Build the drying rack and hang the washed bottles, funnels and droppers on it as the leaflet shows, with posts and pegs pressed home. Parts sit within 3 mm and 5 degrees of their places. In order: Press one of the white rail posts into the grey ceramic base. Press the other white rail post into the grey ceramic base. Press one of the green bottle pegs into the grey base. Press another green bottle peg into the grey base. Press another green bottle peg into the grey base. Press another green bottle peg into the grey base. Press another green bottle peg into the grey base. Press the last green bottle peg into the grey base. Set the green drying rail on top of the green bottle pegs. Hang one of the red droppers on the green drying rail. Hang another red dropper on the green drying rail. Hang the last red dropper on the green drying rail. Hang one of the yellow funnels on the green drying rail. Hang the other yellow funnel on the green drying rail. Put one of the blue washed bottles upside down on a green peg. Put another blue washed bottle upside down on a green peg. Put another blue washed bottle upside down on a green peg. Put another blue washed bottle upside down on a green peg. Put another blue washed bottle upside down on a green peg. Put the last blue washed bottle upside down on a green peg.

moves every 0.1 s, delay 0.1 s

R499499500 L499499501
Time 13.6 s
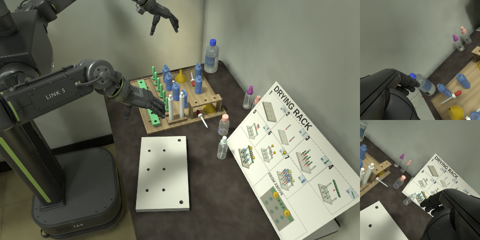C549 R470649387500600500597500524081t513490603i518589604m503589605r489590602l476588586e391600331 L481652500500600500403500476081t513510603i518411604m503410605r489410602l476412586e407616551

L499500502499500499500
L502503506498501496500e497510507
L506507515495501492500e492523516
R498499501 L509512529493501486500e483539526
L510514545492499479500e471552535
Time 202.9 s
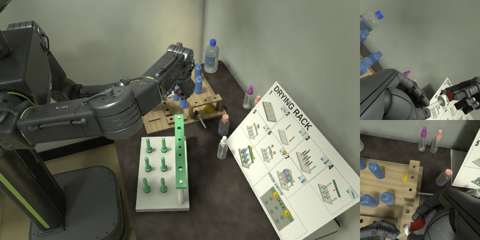C549 R493673437447578534582558495018t513524604i520555606m506554605r492534555l482533550e461614356 L483685444562480424423501437001t513468605i519455604m505454605r491465550l482466546e368711480

hold
hold
Rt500504501i500494500m500495500
hold
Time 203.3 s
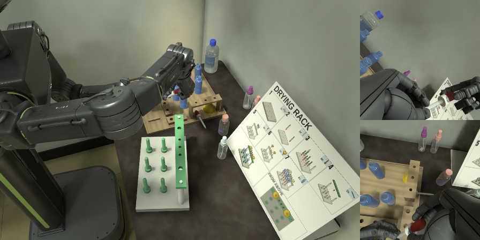C549 R493673437447578534582558495018t513524604i520555606m506554605r492534555l482533550e461614356 L483685444562480424423501437001t512468604i519455604m505454605r491465550l482466546e368711480

Rt500505500i500493500m500495500
Rt500506500i499493500m500495500
Rt500501500i499493500m500495500
Rt500503499i499497499m500499499
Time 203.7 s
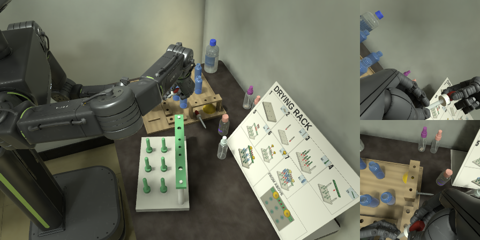C549 R493673437447578534582558495008t513528605i521548606m506549606r492534555l482533550e461614356 L483685444562480424423501437001t512468604i519455604m505454605r491465550l482466546e368711480

Rt501509497i499496498m499498498r500500499
Rt502515495i499496497m499497498r500500497l501500498
Ri499494497
Ri498492497m500495498
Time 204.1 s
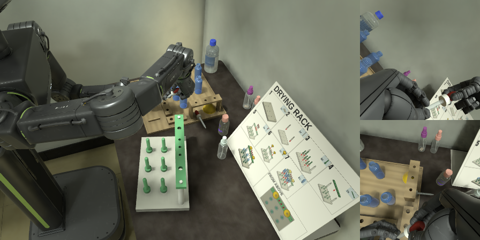C549 R493673437447578534582558495006t512529605i520547606m505548605r492534554l482533549e461614356 L483685444562480424423502437001t512468604i519455604m505454605r491465550l482466546e368711480

Rt502510497r500500498l500500498
Rr500500498
hold
Rr500500498l500501498
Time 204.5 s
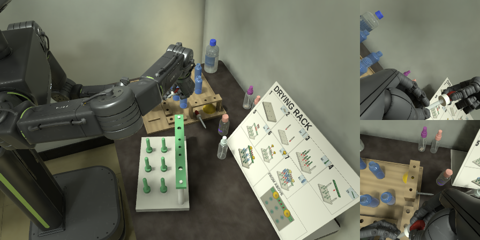C549 R493673437447578534582558495005t512530604i520548606m505547605r492534551l482533546e461614356 L483685444562480424423501437001t512468604i519455604m505454605r491465550l482466546e368711480

Lt500497499m500502499
Lt500499500m500501500
Rt502511497m500497499r500501498l500501498 Lt500501500m500499500
Lt500501500i500498500m500499500
Lt500502500i500497500m500498500
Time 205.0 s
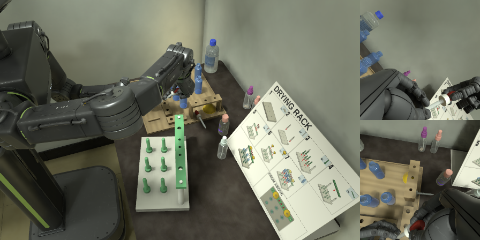C549 R493673437447578534582558495005t512530605i520548606m505547605r492535548l482535544e461614356 L483685444562480424423501437002t513469605i519455604m505453605r491465550l482466546e368711480

Lt499503500i500497500m500497500
Rm500496498r499501499 Lt500506500i500494501m500494500r500500501l500500501
Lt500511500i500488501m500489500r500501502
Lm500491500r500502503l500500502
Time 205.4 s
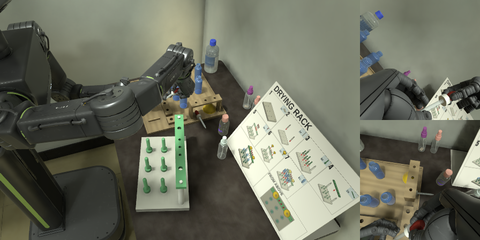C549 R493673437447578534582558495005t512530605i520548606m505547605r492535547l482535543e461614356 L483685444562480424423501437012t512473605i519449605m505448605r491465551l482466546e368711480

Lr500501503
hold
Lr500500502l500500501
Ll500500501
hold
R499498500 Ll500501502
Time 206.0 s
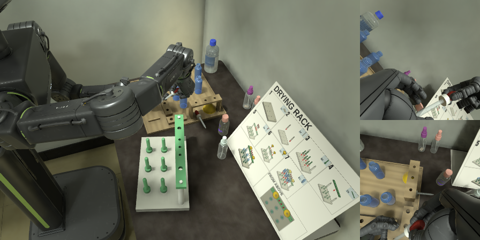C549 R493673437447578534582558495005t512530605i520548606m505547605r491536547l482535543e461614356 L483685444562480424423501437028t512481605i519441605m506440605r491466555l482466548e368711480

R502495498
R504491497
R507487495
R508484494
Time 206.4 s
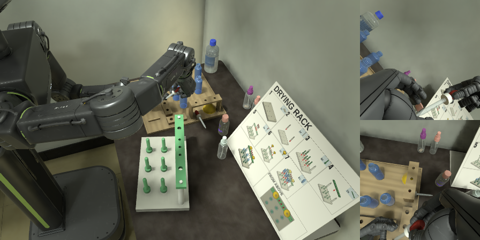C549 R494671436447578534582558495005t512530605i520548606m505547605r491536547l482535543e461614355 L483685444562480424423501437028t512481605i519441605m506440605r491466555l482467550e368711480

R508484492499499498500
R506485490498497496500
R503486486497495492500e495488492
R500486482496493489500e492485486
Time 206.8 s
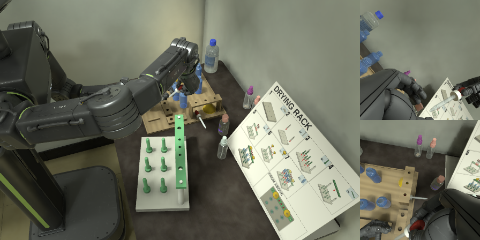C549 R497666433449579532583555496005t512530605i520548606m505547605r491536547l482535543e461613355 L483685444562480424423501437028t512481605i519441605m506440605r491466555l482467550e368711480

R499485477495491485500 L498498502501500501500
R497484473494490483500 L496496505503501502500
R497483472494489481500 L495493511506502504500
R497483473494489481500 L494491516508502505500
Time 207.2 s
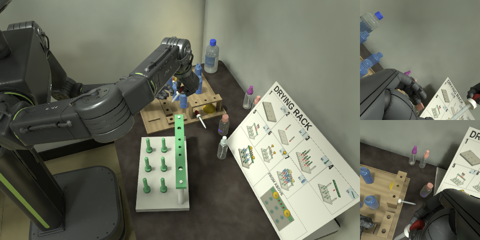C549 R497662425460589523592540502005t512530605i520548606m505547605r491536547l482535543e458607348 L483685445562483423422502437028t512481605i519441605m506440605r491466555l482467550e368711482

R497484473493489481500 L494489520511503507500e509479558
R496487472493489482500 L495487521513504509500
R496490469494491485500 L498487521516505511500
R496494467496492488500e484497469 L502489521517505512500
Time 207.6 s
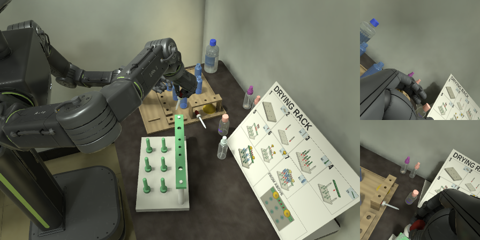C549 R497657415479597512597520512005t512530605i520548606m505547605r491536547l482535543e453603339 L481681451560498420420503440028t512481605i519441605m506440605r491466555l482467550e370705499

R496498463496494490500 L505491519518505513500
R495501460497494491500i498491497m500497499 L507492518518505513500
R494503459497495492500 L508493518519505513500
R494504459497495493500 L508493517519506513500
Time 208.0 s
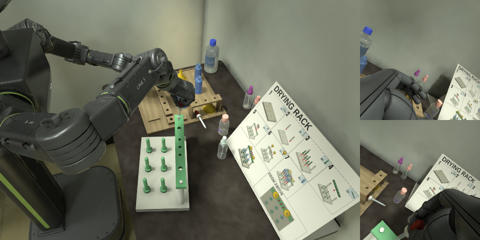C549 R497657403491599507598508519005t512530605i521547606m505547605r491536547l482535543e447603327 L483679457553523419416502446028t512481605i519441605m506440605r491466555l482467550e379690519

R495504465497496494500 L508493517519506513500
R496504472498497495500 L508493518519505513500
R497505483 L508493518519505513500
R498506491 L508493517518505513500
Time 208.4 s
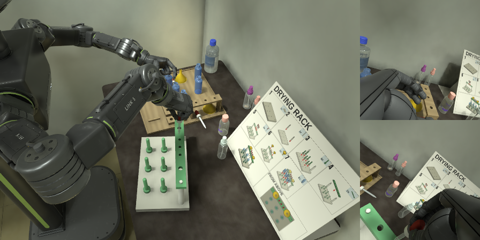C549 R496658391497600504597501524005t512530605i521547606m505547605r491536547l482535543e441608316 L486678463543547423413501451028t512481605i519441605m506440605r491466555l482467550e387674529

R499505497 L508492516518506513500
R499503499499500500500 L508492516518506513500
L508493515519505512500e522471500
L508494515519505512500e523474498
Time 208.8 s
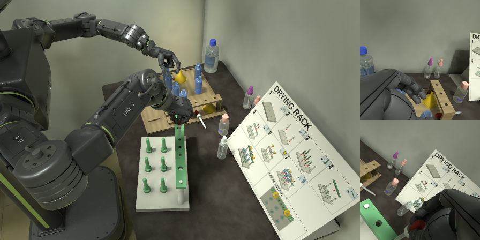C549 R496660390498600504597501524005t512530605i521547606m505547605r491536547l482535543e440609314 L489677469530568433410497456028t512481605i519441605m506440605r491466555l482467550e393662532

Re500497502 L508495514519505512500
L507496514518505513500
L506498512518505513500
L505501511518505513500
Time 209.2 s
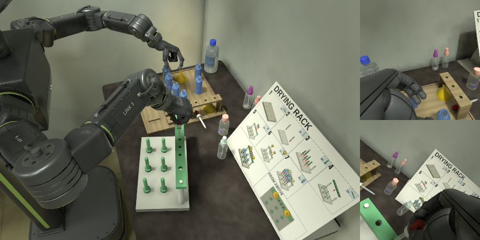C549 R496660390498600503597501524005t512530605i521547606m505547605r491536547l482535543e440609314 L491676474516584448408493461028t512481605i519441605m506440605r491466555l482467550e401654531

L504503510518506513500e523481489
L504503510518506513500e522476489
L503504510519505512500e521472489
L504504510519505512500e521472487
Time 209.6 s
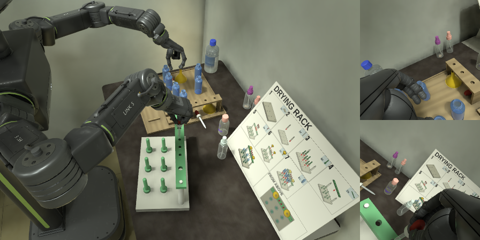C549 R496660390498600503597501524005t512530605i521547606m505547605r491536547l482535543e440609315 L492678478499594466407486465028t512481605i519441605m506440605r491466555l482467550e408648528

L504504510519505512500e521473485
L504504510518505512500e522473483
L504504510518505512500e521476483
Re500500501 L503504509517504511500e519475481
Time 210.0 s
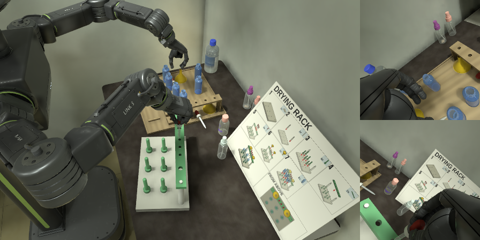C549 R495660390498600503597501524005t512530605i521547606m505547605r491536547l482535543e440608315 L493680482484598487408480467028t512481605i519441605m506440605r491466555l482467550e415639524

L502503507514504509500e517476482
Rt503511496i497490496m500498499 L501502505512503508500e513479484
L501501504509502505500e510484487
L501500504506501504500e507489490
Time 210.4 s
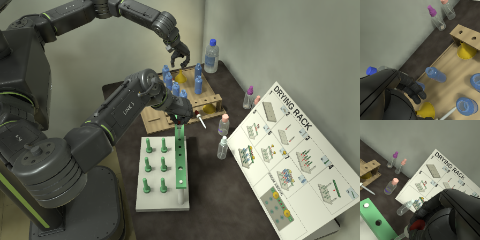C549 R495660390498600503597501524005t512530605i520547606m505547605r491536547l482535543e440608315 L494681485473596504409475467028t512481605i519441605m506440605r491466555l482467550e420631518

L500500502503501502500
hold
hold
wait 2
R498500500502500498500
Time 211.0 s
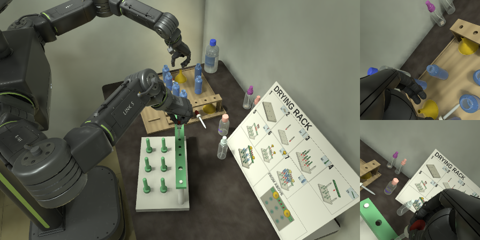C549 R495660390498600503597501524005t512530604i520547606m505547605r491536547l482535543e440608315 L494681486470595508409474467028t512481605i519441605m506440605r491466555l482467550e422628516

R498502499503500497500
R498503499504500497500
R498504499503500497500
R498505499
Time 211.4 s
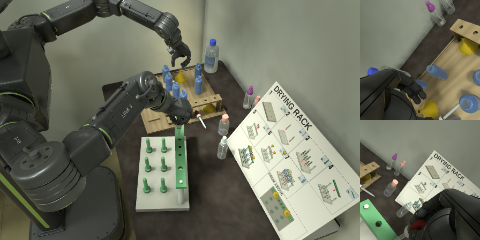C549 R495660390500600506597498524005t512530604i520547606m505547605r491536547l482535543e439610313 L494681486470595508409474467028t512481605i519441605m506440605r491466555l482467550e422628516

R498505499
R499506500
R499508500
R499510500
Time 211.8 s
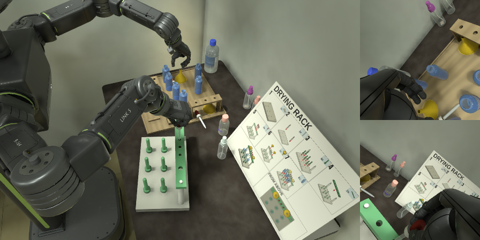C549 R495662389502600508597496524005t512530604i520547606m505547605r491536547l482535543e438611312 L494681486470595508409474467028t512481605i519441605m506440605r491466555l482467550e422628516

R498511500
R498513500
R498515500
R500516500
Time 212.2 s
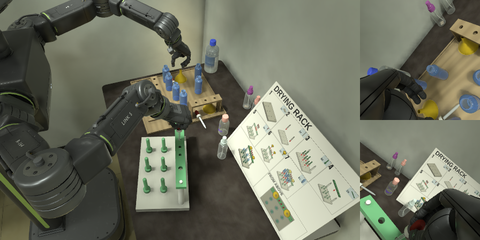C549 R495666389502600508597496524005t512530604i520547606m505547605r491536547l482535543e439613312 L494681486470595508409474467028t512481605i519441605m506440605r491466555l482467550e422628516

R500517501
R500517501
R499517501
R499514500e505510501
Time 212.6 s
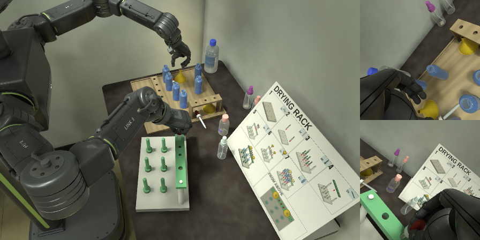C549 R495672390502600508597496524005t512530604i520547606m505547605r491536547l482535543e440615312 L494681486470595508409474467028t512481605i519441605m506440605r491466555l482467550e422628516

R499511500e504511500
R499509500
R499507500
hold
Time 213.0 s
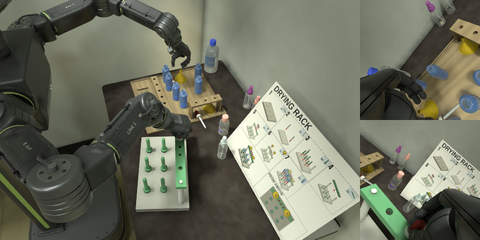C549 R495677390502600508597496524005t512530604i520547606m505547605r491536547l482535543e442618312 L494681486470595508409474467028t512481605i519441605m506440605r491466555l482467550e422628516

hold
hold
hold
Lt500503500i500495501m499503498
Lt500512501i498486502m499514489
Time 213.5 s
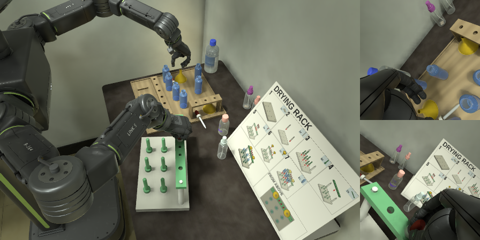C549 R495678390502600508597496524005t512530604i520547606m505547605r491536547l482535543e442619312 L494681486470595508409474467028t512481605i519441605m506440605r491466555l482467550e422628516

Lt500522500i496477500m499522474
Lt500524498i495477497m500518467
Lt500518498i495485497m501508474
Lm501501484
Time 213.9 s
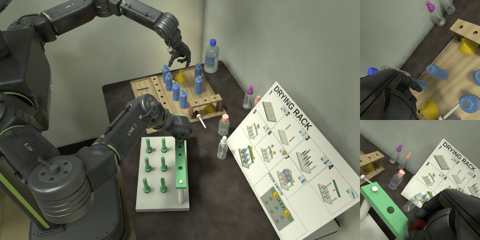C549 R496678390502600508597496524005t512530604i520547606m505547605r491536547l482535543e442619312 L494681486470595508409474467049t512501605i516418606m504462579r491466555l482467550e422628516

hold
hold
Rt501508498i499493498m500499500 L499500501t500492502i500503501m500500499
Rt500503499i500498499 Lt500486502i500508502e501496498
